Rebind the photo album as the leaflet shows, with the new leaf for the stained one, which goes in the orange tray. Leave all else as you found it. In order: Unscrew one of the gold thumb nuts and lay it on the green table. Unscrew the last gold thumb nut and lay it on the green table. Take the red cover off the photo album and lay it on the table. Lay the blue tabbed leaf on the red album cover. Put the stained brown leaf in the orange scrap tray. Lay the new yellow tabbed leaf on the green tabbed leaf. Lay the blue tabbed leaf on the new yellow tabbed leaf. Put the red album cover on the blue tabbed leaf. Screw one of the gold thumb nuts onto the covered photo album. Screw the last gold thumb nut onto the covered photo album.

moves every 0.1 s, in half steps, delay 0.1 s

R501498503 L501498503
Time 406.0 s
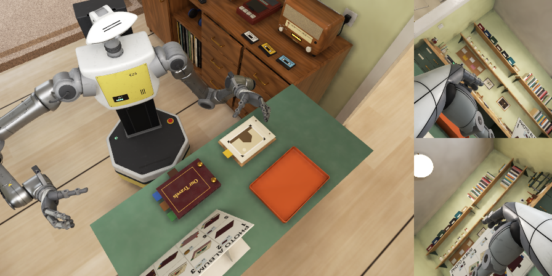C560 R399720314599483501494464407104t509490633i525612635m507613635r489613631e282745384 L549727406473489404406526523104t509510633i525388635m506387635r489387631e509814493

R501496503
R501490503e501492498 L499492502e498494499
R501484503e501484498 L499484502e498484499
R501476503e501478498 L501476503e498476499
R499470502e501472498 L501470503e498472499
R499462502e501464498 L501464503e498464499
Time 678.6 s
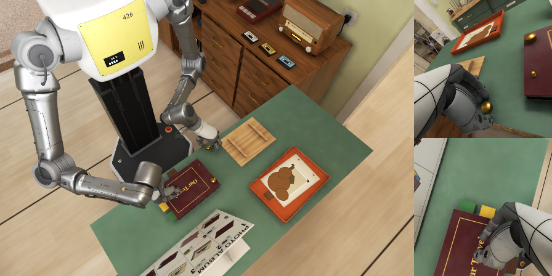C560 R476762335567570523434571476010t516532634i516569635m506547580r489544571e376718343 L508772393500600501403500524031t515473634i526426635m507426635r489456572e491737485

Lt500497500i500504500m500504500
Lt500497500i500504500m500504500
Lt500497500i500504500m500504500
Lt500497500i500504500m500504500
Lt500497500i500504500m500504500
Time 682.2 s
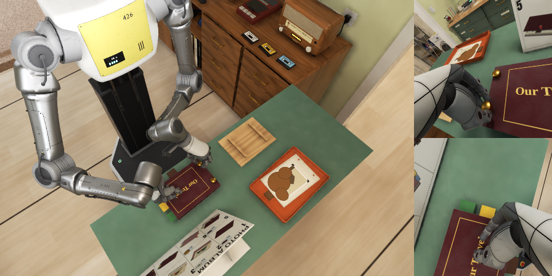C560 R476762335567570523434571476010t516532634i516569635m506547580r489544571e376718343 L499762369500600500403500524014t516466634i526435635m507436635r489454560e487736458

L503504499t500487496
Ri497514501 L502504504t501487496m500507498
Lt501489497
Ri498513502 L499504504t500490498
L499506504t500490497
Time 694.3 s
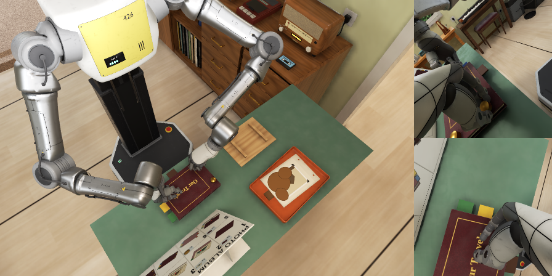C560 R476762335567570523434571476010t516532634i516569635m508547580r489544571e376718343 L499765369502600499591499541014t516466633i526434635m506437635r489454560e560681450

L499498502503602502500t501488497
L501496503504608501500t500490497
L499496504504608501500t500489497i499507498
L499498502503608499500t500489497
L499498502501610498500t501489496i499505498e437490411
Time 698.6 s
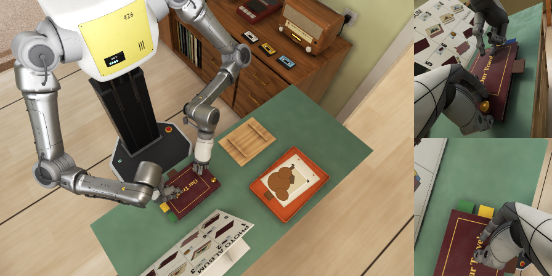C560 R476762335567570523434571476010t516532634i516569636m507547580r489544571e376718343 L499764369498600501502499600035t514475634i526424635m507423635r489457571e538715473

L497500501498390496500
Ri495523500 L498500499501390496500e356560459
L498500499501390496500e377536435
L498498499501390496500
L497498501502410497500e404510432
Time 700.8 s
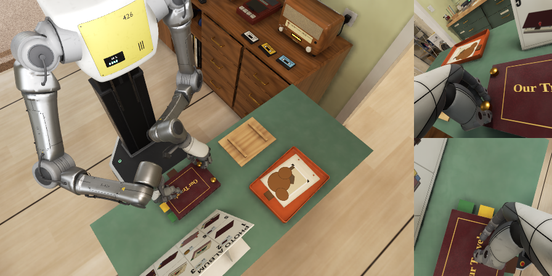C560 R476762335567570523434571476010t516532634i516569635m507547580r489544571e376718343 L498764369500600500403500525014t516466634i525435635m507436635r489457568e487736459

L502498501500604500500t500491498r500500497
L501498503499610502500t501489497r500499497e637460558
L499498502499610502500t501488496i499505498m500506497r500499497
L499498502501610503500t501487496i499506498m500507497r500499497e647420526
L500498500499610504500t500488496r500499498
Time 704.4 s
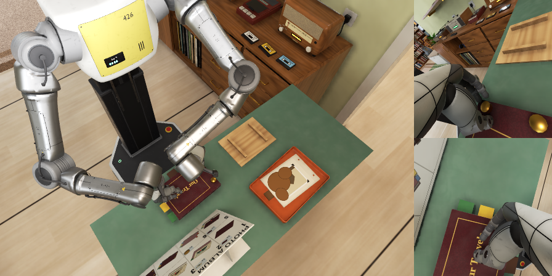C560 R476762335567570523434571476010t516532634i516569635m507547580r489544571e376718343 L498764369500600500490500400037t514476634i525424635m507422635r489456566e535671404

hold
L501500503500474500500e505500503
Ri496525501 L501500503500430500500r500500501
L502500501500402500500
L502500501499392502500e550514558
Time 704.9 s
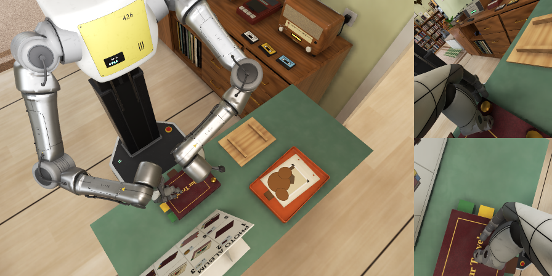C560 R476762335567570524434571476010t516532634i516569635m507547580r489544571e376718343 L498764369500600500524500403036t514476634i525423635m507423635r489457571e537672406

Ri496525502 L501500503499390502500
L501498503499390502500
L501500503499390502500e559508587
L503500502499390502500
L503500502499392502500
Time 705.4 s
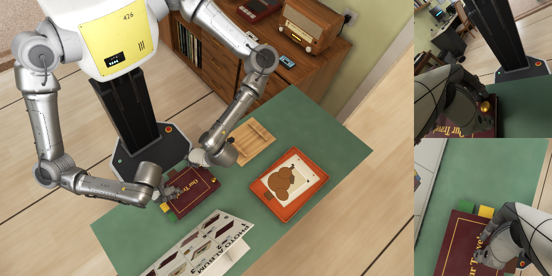C560 R476762335567570523434571476010t516532634i516569636m507547580r489544571e376718343 L499764369501600500596499471036t514476634i525423635m507423635r489457571e552674425

L501500503497392501500
L498500503496396502500e522546610
L493498503497398505500e490606634
L495498504496394502500
L498500503496392499500
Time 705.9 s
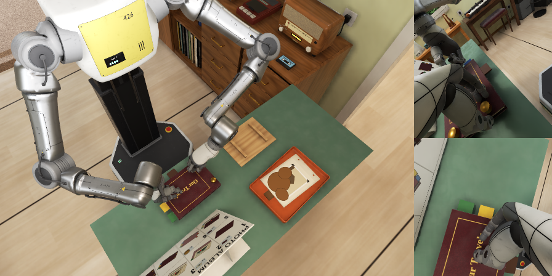C560 R476762335567570523434571476010t516532634i516569636m507547580r489544571e376718343 L499764369500600502576499565036t514476634i525424635m507423635r489457571e559685453

L497500501497390498500
L498500499497388498500
Ri497524501 L498500499497388498500
L499500502498390496500
L499500502501390496500
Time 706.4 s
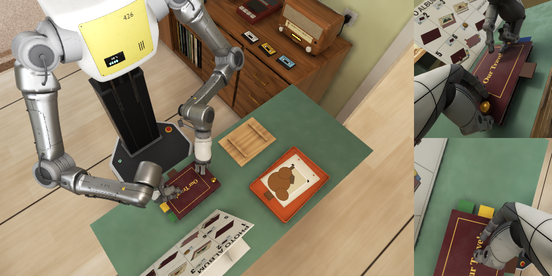C560 R476762335567570523434571476010t516532634i516570636m507547580r489544571e376718343 L499764369498600501493499600036t514476634i525424635m507423635r489457571e531720475

L497500501501388496500
L496500499501390496500e372540439
L497500501501390496500
L499498502501408496500e403510429
L496498502502450497500
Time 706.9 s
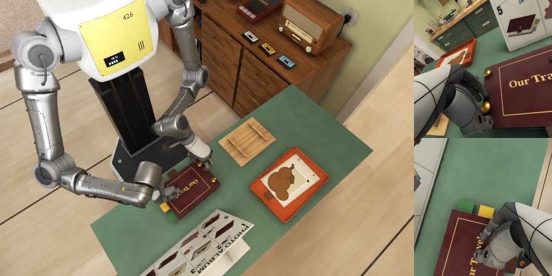C560 R476762335567570523434571476010t516532634i516569635m507547580r489544571e376718343 L499765369498600499407499536036t514476634i525424635m507423635r489457571e494736464

Lt501496500i500504500m500503500
Lm500504500
L500498500501500498500t501496500i500504500m500504500
Lt500497500i500504500m500504500
L499500502t500497500i500504500m500504500
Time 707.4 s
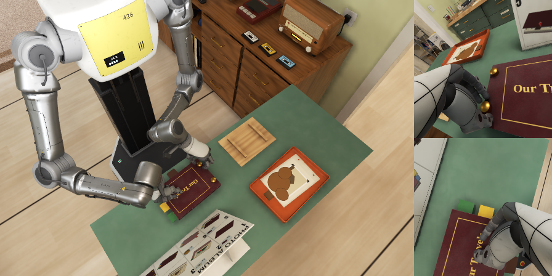C560 R476762335567570523434571476010t516532634i516569635m507547580r489544571e376718343 L499764369500600500403500524029t515472634i525427635m507426635r489457571e487736459

Lt500497500i500504500m500504500
Lt500497500i500504500m500504500
Lt500497500i500504500m500504500
Lt500497500i500504500m500504500
Ri497525501 Lt501497500i500499500m500504500
Lt500499500i500501500m501500500
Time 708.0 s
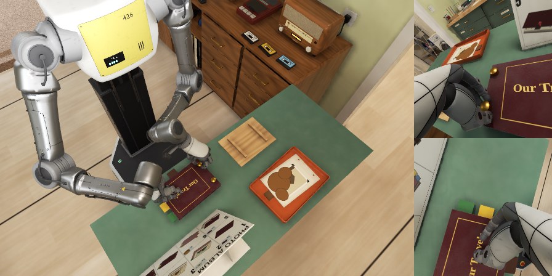C560 R476762335567570523434571476010t516532634i516569635m507547580r489544571e376718343 L498764369500600500403500524017t516467634i526434636m507434635r489457571e487736459

Lt500494499i499504499m500502499r500500499
Lt501491497i499506498m500504498r500500497
Lt501491497
Lt501490497i499506498m500505498r500500497
Lt501490498r500500497
Lt501490498r500500497
L500498500500502500500t501490497m499505498r500500497
L502498501500536500500t501489497r500499497
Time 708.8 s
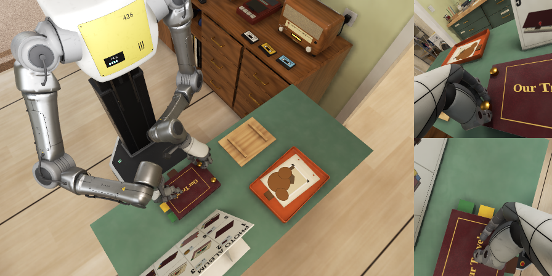C560 R476762335567570523434571476010t516532634i516570635m507547581r489544571e376718343 L498764369500600500403500524015t516465634i525435635m507434635r489456565e487736459

L502498501500582500500t501489497r500499497e592490556
Ri497525502 L502498501499604502500t501487496i499507498m500506498r500499497
L502498501499610502500t501486496r500499498e638460561
L502498501499610502500t501486496
L500498500499610502500t501486496r500498499e649422527
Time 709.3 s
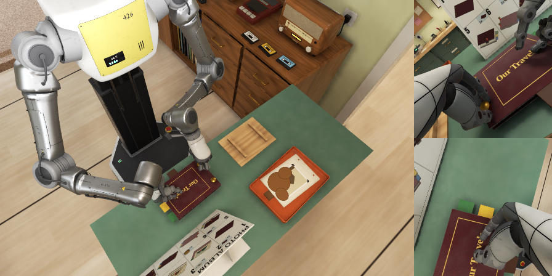C560 R476762335567570523434571476010t516532634i516570636m507547581r489544571e376718343 L498764369501600501451500587014t516465634i526435635m506435635r489455561e511731471

L500498500499610504500t501486496
L500498500499612504500t501486496
Ri497524501 L499498502499610504500t501486496
L499498502501610503500t501486496
L500498500502606504500t500486496
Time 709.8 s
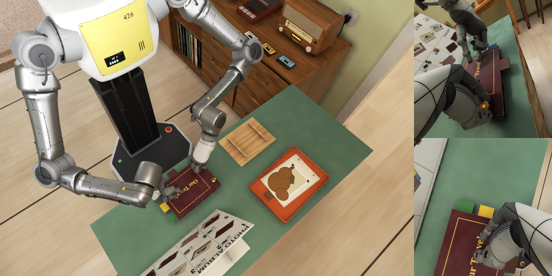C560 R476762335567570523434571476010t516532634i516570635m507547581r489544571e376718343 L498765369502600500551499586014t516465634i525436635m506435635r489453560e548705469

Ri497524502 L502498501502600504500t500486496e553358374
L503498499503598502500t500486496i499505499
L501498498503598502500t500486496
L500498500503602502500t500487496i499507498
L497498501503606502500t500487496m500507497
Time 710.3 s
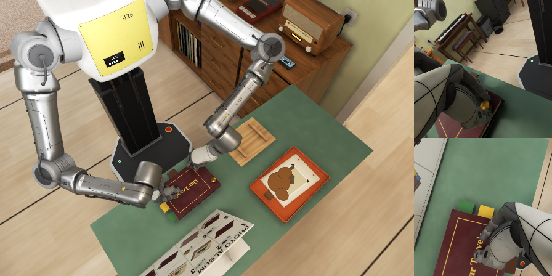C560 R476762335567570523434571476010t516532634i516569636m507547580r489544571e376718343 L499765369501600499598499518014t516465634i526435636m506435635r489453560e559674439

L497498501502610501500t500487496
L497498501503610499500t500487496
L497498501504610498500t500487496e436492410
L497498501502610497500t500487496
L497498501501610498500t500486496e441486428
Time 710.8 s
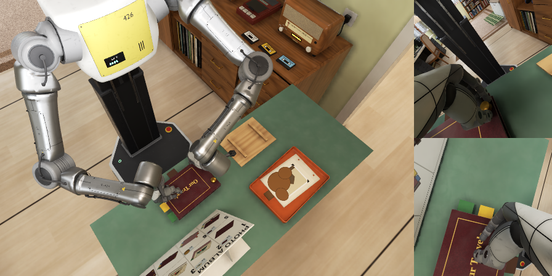C560 R476762335567570523434571476010t516532634i516569636m507547580r489544571e376718343 L499765369499600499558500419014t516465634i526436635m506435635r489453560e546674416

L499498502501610498500t500486496m500506498
L499498502502588497500t500486496
L499498502502546497500t500486496
L499498502t500486495
Lt500486495
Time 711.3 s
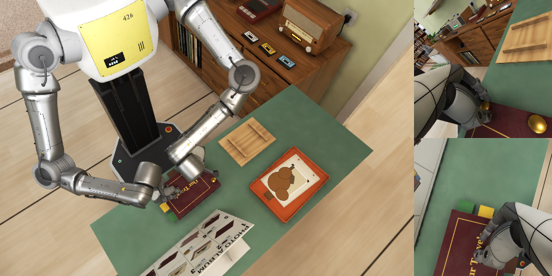C560 R476762335567570523434571476010t516532634i516569636m507547580r489544571e376718343 L499765369500600500490500400014t516465634i526436635m506435635r489453560e535671404

Lt500486495
Lt500492498i499503499m500503499
Ri497525501 Lt500499500i500501500m500501500
Lt500501500i500499500m500499500
hold
Lt500501500i500499500m500499500
Li500499500m500499500
Lt499504500i500495500m500495500
Lt499507500i500491500m500492500r500502505
Lt499507500i500490500m500491500r500503507
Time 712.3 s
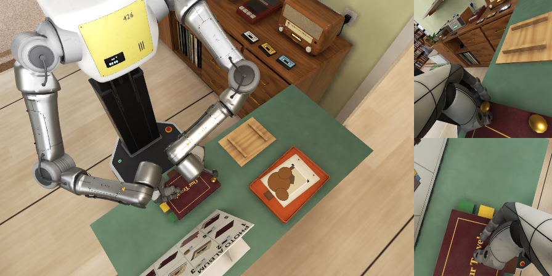C560 R476762335567570523434571476010t516532634i516569635m507547580r489544571e376718343 L498764369500600500490500400020t515469634i526433636m507432635r489453560e535671404

Lt499504500r500503507
Lr500501506
Li499500500
L501498503500480500500
L501498503500436500500r500500501e521508522
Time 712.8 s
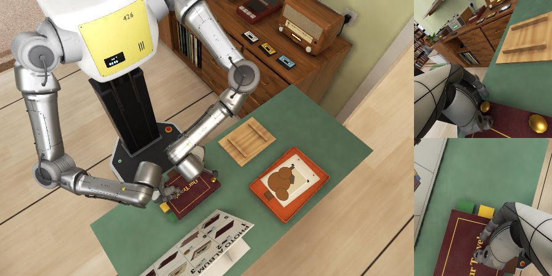C560 R476762335567570523434571476010t516532634i516569635m507547580r489544571e376718343 L498764369500600500490500400036t514476634i526423636m507423635r489456570e535671404

L502500501499404502500
L502500501499392502500e550514558
L502500501499390502500
L501500503499390502500e557510576
L501500503499390502500
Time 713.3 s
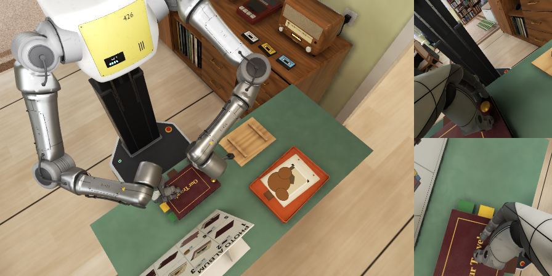C560 R476762335567570523434571476010t516532634i516569635m507547581r489544571e376718343 L498764369501600500559499420036t514476634i525424636m507423635r489456571e545674416

L502498501499390502500
L501500503499392502500e550502593
L501500503497394501500
L498500503496396502500e526540607
L494498501495396504500e494604636
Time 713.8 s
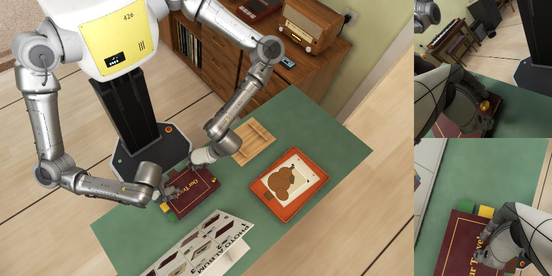C560 R476762335567570523434571476010t516532634i516569635m507547581r489544571e376718343 L499765369502600502598498520036t514476634i525424636m507423635r489456571e559674438

L495498504496396502500e459638637
L498500503496394499500
L497500501497390498500
L498500499497390498500
L498500499497388498500
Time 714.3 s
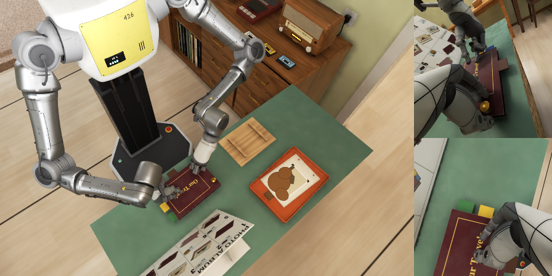C560 R476762335567570523434571476010t516532634i516570635m507547581r489544571e376718343 L498764369499600502537499593036t514476634i525424636m507423635r489456571e547707470

L497500501498388496500
L497500501499390494500
L497500501501390496500e352564461
L497500501501390496500e374540440
L496498499502390494500e384524425
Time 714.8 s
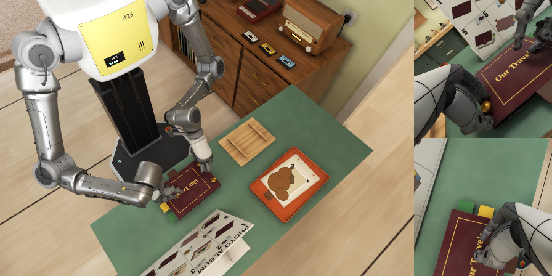C560 R476762335567570523434571476010t516532634i516570635m507547581r489544571e376718343 L499764369498600500437499578036t514476634i525424636m507423635r489456571e507733472

L496498499502404497500
L494498501502446497500
Ri497524502
hold
Lt500497500i500503500m500503500
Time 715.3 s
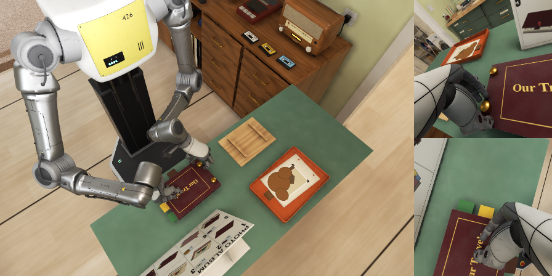C560 R476762335567570524434571476010t516532634i516569635m507547581r489544571e376718343 L498764369499600500403499524036t514476634i525424636m507423635r489456571e487736459

Lt501495500i500506500m500505500
L500500500500498500500t501495500m500505500
Lt501495500i500506500m500505500
Lt501496500i500506500m500505500
Lt501496500i500506500m500505500
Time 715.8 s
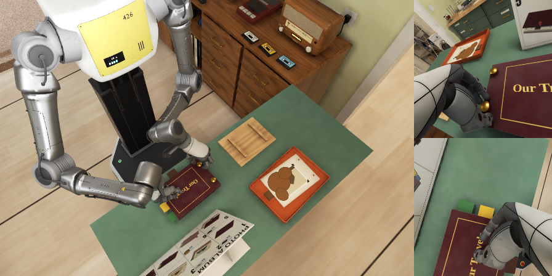C560 R476762335567570523434571476010t516532634i516569636m507547580r489544571e376718343 L498764369500600500403500523024t515470634i525430636m506429635r489456571e487736459

Lt501496500i500506500m500505500
Lt501496500i500501499m500505500
Lt500499500i500503499m500501500
Lt500494498i499506498m500503498r500500499
Lt501490497i499508498m500504497r500500497
Lt501490497
Lt501491497r500500497
Lt500491498r500500497
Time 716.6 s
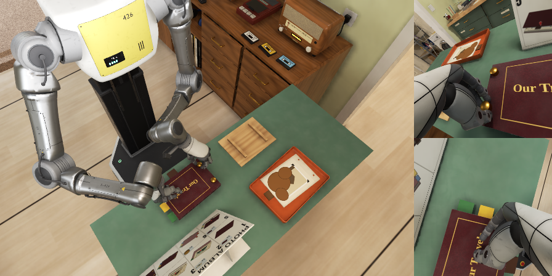C560 R476762335567570523434571476010t516532634i516569636m507547580r489544571e376718343 L498764369500600500403500523015t516465634i526435636m507435635r489456568e487736459

Lt500491498r500500497
Lt500491498r500500497
Ri497524501 L500498500500514500500
L500498500500556500500t501491497r500499497e565496540
L502498501500594500500
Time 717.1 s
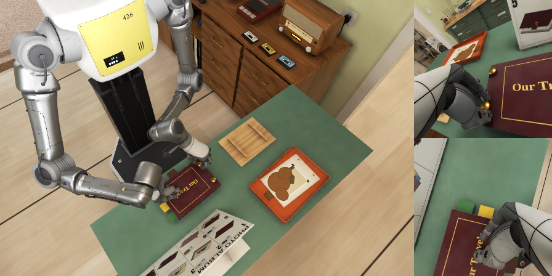C560 R476762335567570523434571476010t516532634i516569635m507547580r489544571e376718343 L498764369500600500406500533015t516465634i526435636m507434635r489456564e488736460

L502498501499606502500t501490497m500505498r500499498e630470565
L502498501499610502500t501488497i498507498r500499498
L502498501499610502500t501486496i498508497m500505498e647434540
L500498500499610502500t501486496r500498499
L499498502499610504500t501486496
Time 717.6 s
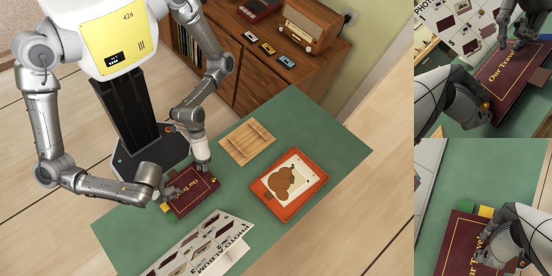C560 R476762335567570523434571476010t516532634i516570635m507547581r489544571e376718343 L498765369502600500477500597014t516466634i525436635m507435635r489454560e522726474

L499498502499610504500t501486496i499507498
L500496500501610503500t501486496
L500496500502608504500t501486496i499506498
L500498500502602504500t501486496
L503498499502596504500t501486496e541370377
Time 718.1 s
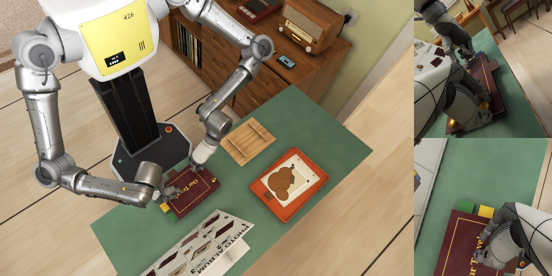C560 R476762335567570523434571476010t516532634i516570635m507547581r489544571e376718343 L498765369502600500572499569013t516465634i526437635m507435635r489453560e556694461

L503496499503596502500t501486496
L501496498502598501500t501487496m500505498
L498496499502602501500t500488496i498508498m500506498
L498496499503608502500t500488496
L496496499504610501500t500488496
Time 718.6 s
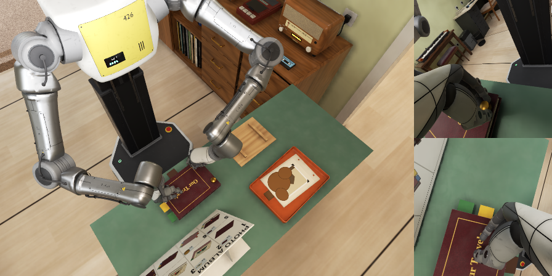C560 R476762335567570523434571476010t516532634i516569635m507547581r489544571e376718343 L499765369500600499599499483013t516464634i526436636m507434635r489453560e557674434

L496496499503610499500t500488496e436494403
L497496501501610498500t501487496i499507498
L497496501501610498500t501486496i499506498
Ri497524502 L497496501502610497500t501486496e439486429
L497496501501610496500t501486496
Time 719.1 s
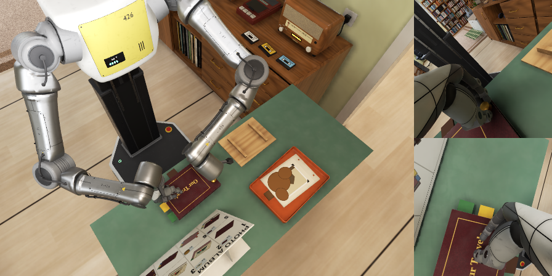C560 R476762335567570523434571476010t516532634i516569635m507547581r489544571e376718343 L499765369499600499535500406013t516466634i526437636m507435635r489453560e542673412

L497496501501578498500t501486496
L497496501501532498500t501486496
Lt501486496
Lt501486496
Lt501486496
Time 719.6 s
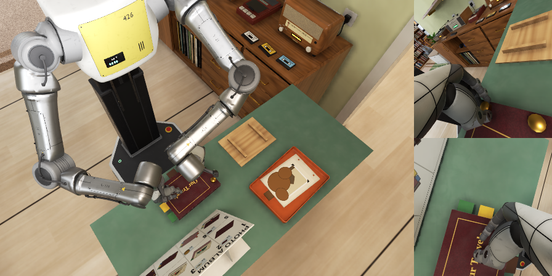C560 R476762335567570523434571476010t516532634i516569635m507547580r489544571e376718343 L498765369500600500490500400013t516465634i526437636m507435635r489453560e535671404

Lt501487496
Lt500487496
L501494503t500487496
Lt500487496
L499494502t501486496
Lt501486496
Lt500487496
Lt500491497i499504498m500504498
Lt500498500i500501500m500501500
Lt500501500i500499500m500499500
hold
Li500499500m500499500
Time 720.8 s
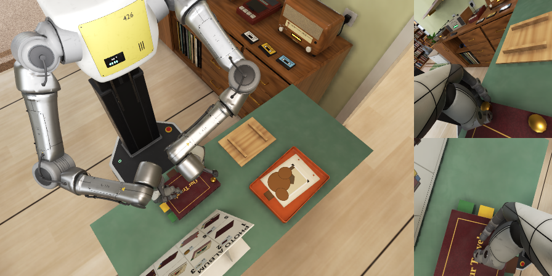C560 R476762335567570523434571476010t516532634i516569635m507547580r489544571e376718343 L498764369500600500491500400016t516467634i526435636m507434636r489453560e535671404

Lt500501500m500499500
Lt500503500i500497500m500496500
Lt499508499i499491499m500493499r500502504
Lt499508500i499490500m500492500r500503507
Lt499505500i500492500m500494500r500503507
Li500497500r500501506
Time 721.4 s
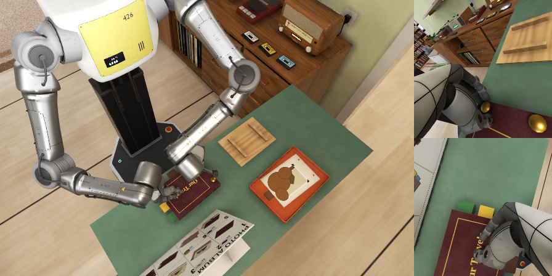C560 R476762335567570523434571476010t516532634i516569635m507547580r489544571e376718343 L498764369500600500491500400032t515474634i525426636m507426635r489455564e535671404

Lr500500504
L501500503500486500500
L501500503500446500500e516506516
L502500501500408500500r500500501
L502500501500394500500
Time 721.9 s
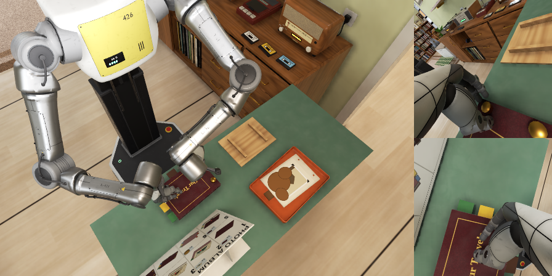C560 R476762335567570523434571476010t516532634i516569635m507547580r489544571e376718343 L498764369500600500501500400037t514476634i525423636m507423635r489456571e537671405

L501500503499390502500e556514567
L501498503499390502500
L502498501499390502500e559508584
L502500501499390502500
L502500504498390503500e554500595
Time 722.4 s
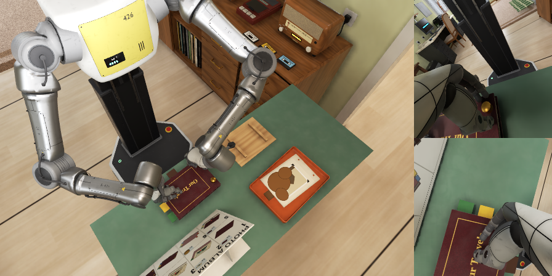C560 R476762335567570523434571476010t516532634i516569635m507547580r489544571e376718343 L498764369501600501585499447037t514476634i525423636m507423635r489456571e551674423

L502500504497392501500
L499500504497396501500e529530602
L493498503496398502500e500596631
L495498504496396502500e467634640
L498500503496394499500
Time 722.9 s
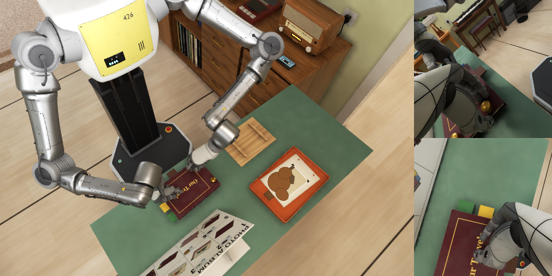C560 R476762335567570523434571476010t516532634i516569636m507547580r489544571e376718343 L498764369501600502585498552037t514476634i525423636m507423635r489456571e560683451

L497500501496392499500
L498500499496390499500
L500500500497388498500
L498500499498390496500
L497500501499390494500
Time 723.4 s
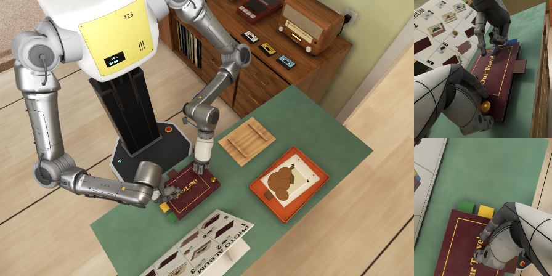C560 R476762335567570523434571476010t516532634i516570636m507547580r489544571e376718343 L498764369498600501499499600037t514476634i525423636m507423635r489456571e534718475

L497500501501388496500
L497500501501390496500e369546444
L497500501502390494500e386526426
L497498501502398494500
L496498502502436497500
